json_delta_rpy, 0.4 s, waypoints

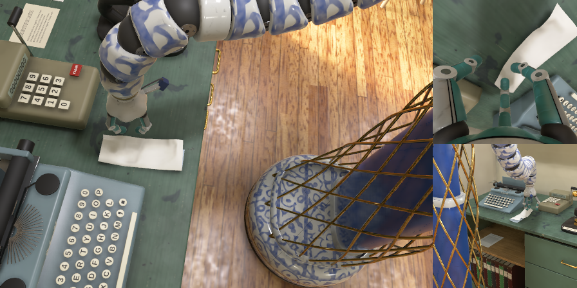R 731 54 850, 0 0 -100, -15 99 0, 47, tips 0 -52 147, 18 10 149, -19 11 149. Camera 575 457 1664, -6 -43 -90, -99 -11 12

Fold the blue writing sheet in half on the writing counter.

{"arm": {"position": {"x": -7.3, "y": 19.3, "z": 0.0}, "grip": 0.28, "thumb": {"thumb_x": 0.0, "thumb_y": 0.5, "thumb_z": -0.2}, "index": {"index_x": -4.2, "index_y": -2.3, "index_z": -1.7}, "middle": {"middle_x": 4.7, "middle_y": -2.8, "middle_z": -1.7}}}
